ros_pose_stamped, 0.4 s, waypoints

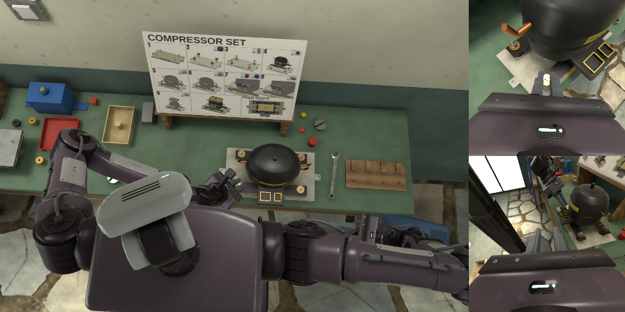R 175 -368 190, 19 90 -40, 98 -21 0, 24. L 328 -103 58, 44 -48 -76, -74 -67 0, 12. Base. Camera -10 -103 1339, 32 2 -95, 5 -100 0
right_pose: {position: {x: 0.1747, y: -0.3678, z: 0.1901}, orientation: {x: -0.650, y: -0.528, z: -0.425, w: 0.344}}
right_gripper: {position: 0.0240}
left_pose: {position: {x: 0.3282, y: -0.1027, z: 0.0580}, orientation: {x: 0.857, y: -0.379, z: 0.319, w: 0.140}}
left_gripper: {position: 0.0118}
base: {forward: 0.0000, left: 0.0000, turn_left: 0.000}

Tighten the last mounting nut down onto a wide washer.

right_pose: {position: {x: 0.1747, y: -0.3679, z: 0.1901}, orientation: {x: -0.650, y: -0.528, z: -0.424, w: 0.344}}
left_pose: {position: {x: 0.3277, y: -0.1029, z: 0.0574}, orientation: {x: 0.791, y: -0.503, z: 0.294, w: 0.186}}
left_gripper: {position: 0.0000}
base: {forward: 0.0000, left: 0.0002, turn_left: 0.000}
